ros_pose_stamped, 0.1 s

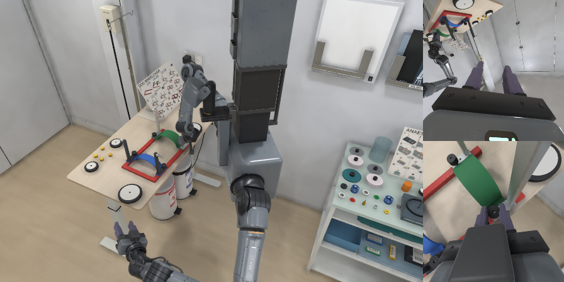R 253 -547 958, 27 -62 -74, -92 -38 -2, 27. L 515 200 1220, 37 -92 -16, 85 26 45, 44. Base. Camera 284 913 2228, -11 -74 -66, -99 15 -1
right_pose: {position: {x: 0.2532, y: -0.5469, z: 0.9585}, orientation: {x: 0.773, y: -0.521, z: 0.305, w: 0.196}}
right_gripper: {position: 0.0269}
left_pose: {position: {x: 0.5147, y: 0.1999, z: 1.2199}, orientation: {x: 0.564, y: 0.513, z: -0.226, w: 0.607}}
left_gripper: {position: 0.0439}
base: {forward: 0.0000, left: 0.0000, turn_left: 0.000}

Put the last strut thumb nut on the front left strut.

right_pose: {position: {x: 0.2532, y: -0.5449, z: 0.9555}, orientation: {x: 0.773, y: -0.521, z: 0.305, w: 0.196}}
right_gripper: {position: 0.0000}
left_pose: {position: {x: 0.5148, y: 0.2000, z: 1.2197}, orientation: {x: 0.564, y: 0.513, z: -0.225, w: 0.606}}
